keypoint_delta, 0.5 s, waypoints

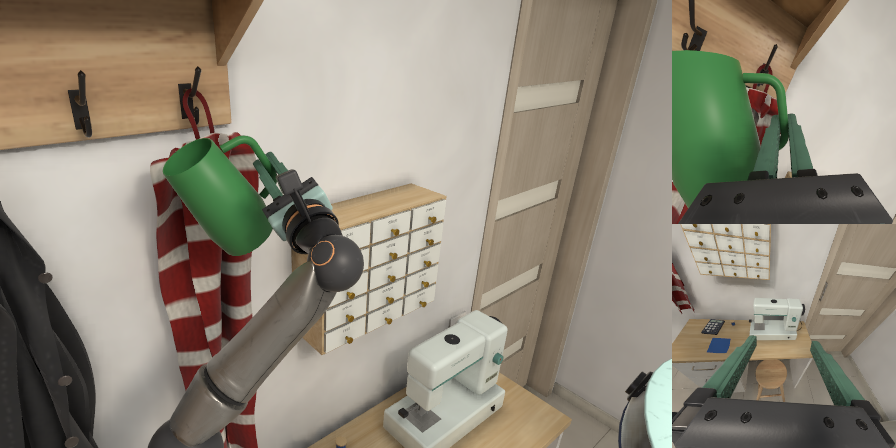R 658 530 566, -42 43 80, 88 -4 48, 80. L -102 194 669, -46 -28 84, 82 -49 29, 11. Camera 1846, 1 40 92, 100 -2 0

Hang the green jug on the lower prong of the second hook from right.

R500500500 L389471452448517474471509475
